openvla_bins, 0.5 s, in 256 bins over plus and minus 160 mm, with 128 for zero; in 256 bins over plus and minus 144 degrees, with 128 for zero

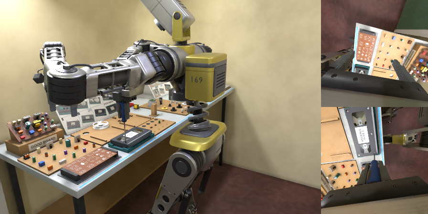R -157 38 1032, 2 95 30, 89 12 -44, 25. L -351 12 870, 2 95 30, -84 -14 52, 110. Base. Camera 1304, -2 -95 -30

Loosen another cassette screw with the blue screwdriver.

128 126 127 129 175 143 1 128 128 128 128 128 128 255 128 128 128
